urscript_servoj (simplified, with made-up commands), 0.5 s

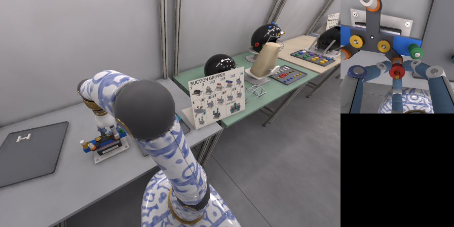R joints -44 15 -25 103 7 64 128, 447 168 147, 0 0 -100, -34 -94 0, 23, tips 0 -19 146, 17 9 146, -17 10 146. Torso joints 512. Base. Head -30 47. Camera 9 111 656, 59 -34 -73, -50 -87 0
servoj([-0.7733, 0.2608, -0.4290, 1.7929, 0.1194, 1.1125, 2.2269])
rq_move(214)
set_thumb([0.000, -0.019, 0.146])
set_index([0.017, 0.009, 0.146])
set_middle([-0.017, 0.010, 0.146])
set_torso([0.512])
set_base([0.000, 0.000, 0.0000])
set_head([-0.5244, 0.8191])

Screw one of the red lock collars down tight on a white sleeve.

servoj([-0.7730, 0.2610, -0.4304, 1.7873, 0.1221, 1.1205, 2.2404])
rq_move(210)
set_thumb([0.000, -0.021, 0.146])
set_index([0.018, 0.010, 0.146])
set_middle([-0.019, 0.010, 0.146])
